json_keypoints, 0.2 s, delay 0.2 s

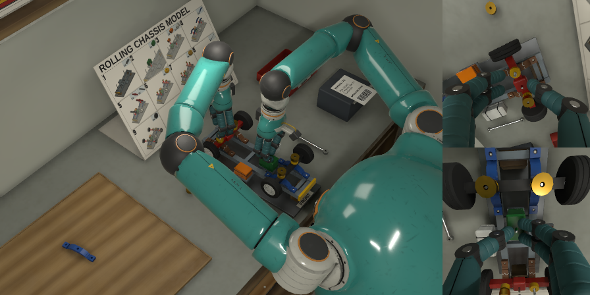R 390 -52 110, 1 1 -100, -8 100 1, 5, tips 0 -11 145, 12 10 146, -12 10 147. L 530 -12 144, -1 1 -100, 92 -39 -1, 29, tips 0 24 146, 12 -23 147, -12 -23 146. Base. Camera -257 808 1315, 46 -49 -74, -73 -68 -1
{"right": {"points": [389.4, -52.9, 230.3, 391.3, -64.4, 110.2, 389.2, -39.9, 110.4], "thumb": [0.0, -11.5, 145.1], "index": [11.5, 10.1, 146.5], "middle": [-11.5, 10.2, 146.6]}, "left": {"points": [530.9, -12.4, 263.9, 552.9, -21.4, 143.7, 507.5, -2.0, 144.1], "thumb": [0.0, 23.5, 145.8], "index": [11.5, -22.8, 146.6], "middle": [-11.5, -23.2, 146.2]}, "base": [0.0, 0.0, 0.000]}

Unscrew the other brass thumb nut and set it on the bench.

{"right": {"points": [390.3, -54.0, 218.4, 391.7, -70.7, 98.4, 388.9, -36.7, 98.5], "thumb": [0.0, -16.1, 148.0], "index": [11.5, 18.0, 149.6], "middle": [-11.5, 10.6, 147.4]}, "left": {"points": [536.8, -69.9, 257.7, 556.6, -84.1, 137.6, 516.2, -55.3, 137.8], "middle": [-11.5, -23.7, 146.2]}, "base": [-0.1, 0.0, 0.000]}
